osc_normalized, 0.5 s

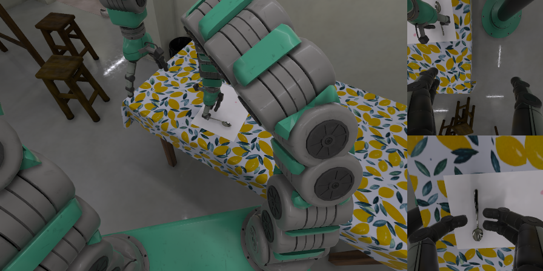R 569 -147 47, 0 -1 -100, 78 -62 0, 24, tips 0 -21 129, 12 20 130, -12 20 130. L 545 70 292, 0 0 -100, -71 70 0, 126, tips 0 75 145, 12 -74 147, -12 -74 147. Camera 19 -13 731, 54 -10 -84, -18 -98 0

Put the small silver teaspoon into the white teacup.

[0.017, -0.016, -0.257, 0.000, 0.007, -0.017, 0.62, 0.000, 0.000, 0.000, 0.000, 0.000, 0.000, 0.000, 0.000, 0.000, 0.000, 0.000, 0.000, 0.000, 0.000, 0.000, -1.00, 0.000, 0.000, 0.000, 0.000, 0.000, 0.000, 0.000, 0.000, 0.000]
